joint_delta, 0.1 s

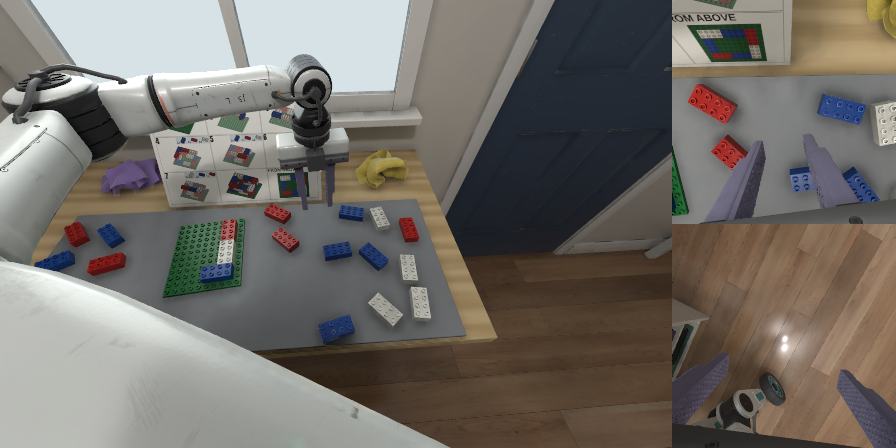R joints 88 108 -91 120 -91 87 -123, 271 -500 121, 0 0 -100, -71 -71 0, 128. L joints 84 42 -87 90 -94 89 81, 507 224 101, -1 0 -100, 55 -84 -1, 45. Torso joints 347. Base. Head 22 51. Camera 140 29 530, 58 24 -78, 38 -93 0

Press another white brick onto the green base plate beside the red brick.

R500500500500501499499500 L502400500412491500516500 B500500500 E500500
